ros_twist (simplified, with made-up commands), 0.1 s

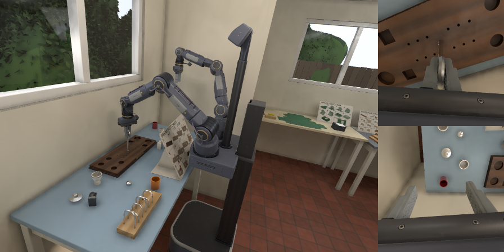R 500 -320 463, 0 0 -100, -18 98 0, 77. L 582 211 152, 0 0 -100, 36 93 0, 9. Base. Camera -175 1153 721, 31 -87 -37, -92 -38 11

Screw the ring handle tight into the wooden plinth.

right_twist: {linear: {x: 0.000, y: 0.000, z: 0.000}, angular: {x: 0.00, y: 0.00, z: 0.00}}
right_gripper: {position: 0.077}
left_twist: {linear: {x: 0.000, y: 0.000, z: 0.000}, angular: {x: 0.00, y: 0.00, z: -0.42}}
left_gripper: {position: 0.000}
cmd_vel: {linear: {x: 0.000, y: 0.000}, angular: {z: 0.00}}
